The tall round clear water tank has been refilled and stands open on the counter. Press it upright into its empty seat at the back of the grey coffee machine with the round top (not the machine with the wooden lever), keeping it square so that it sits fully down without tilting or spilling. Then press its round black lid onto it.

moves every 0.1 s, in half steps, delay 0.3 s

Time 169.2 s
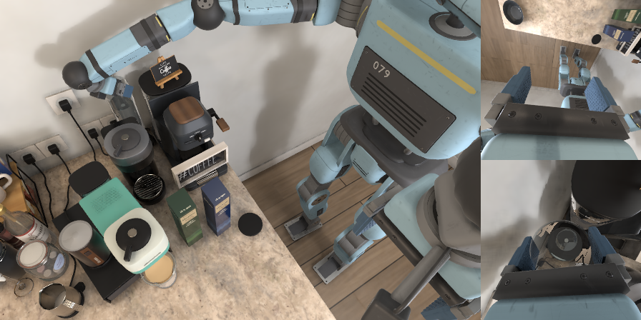C557 R401692448525579556591500459086e478632464 L544591278500600500448500586094e639575259

R507532505
R508536503
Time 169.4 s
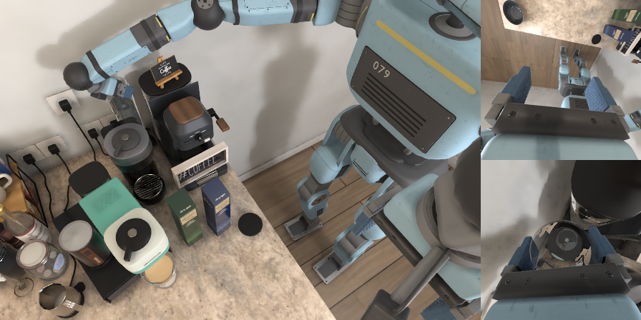C557 R401693449525579556591500459086e478632464 L544591278500600500448500586094e639575259

R508536501
R506532501
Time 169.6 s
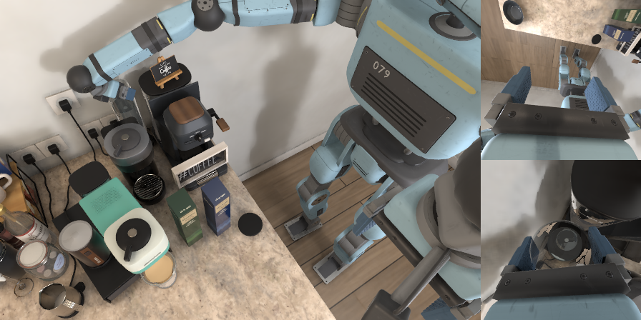C557 R402696449525579556591500459086e478634465 L544591278500600500448500586094e639575259

R504526501
R502522498
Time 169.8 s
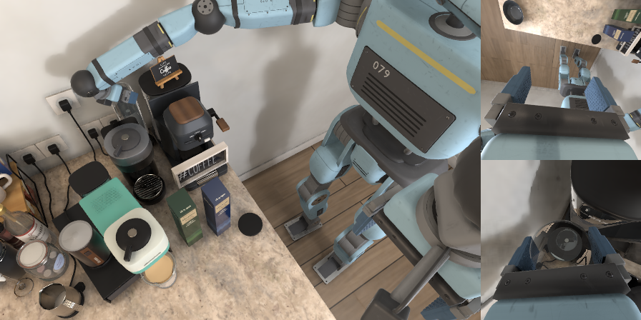C557 R403702450525579556591500459086e478636465 L544591278500600500448500586094e639575259

R502516498
R502512498
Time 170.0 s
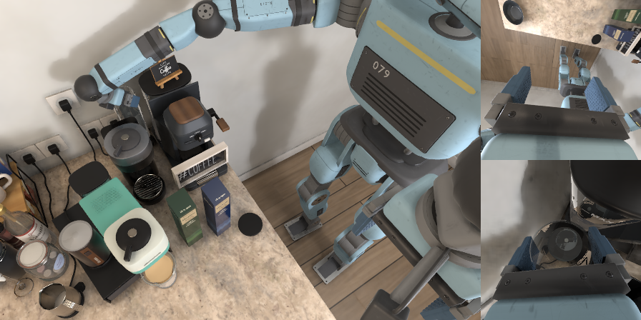C557 R403706450525579556591500459086e479639464 L544591278500600500448500586094e639575259

R502508498
R502506498
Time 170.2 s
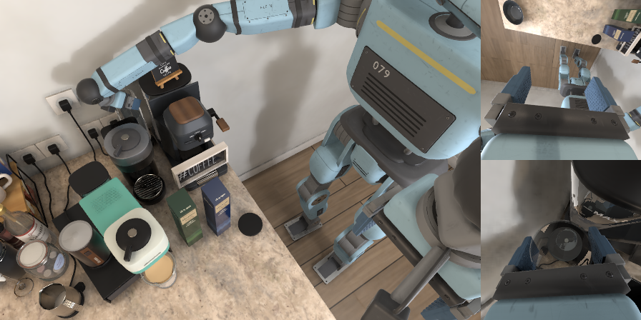C557 R403709450525579556591500459086e479642463 L544591278500600500448500586094e639575259

R502504498
R502504500
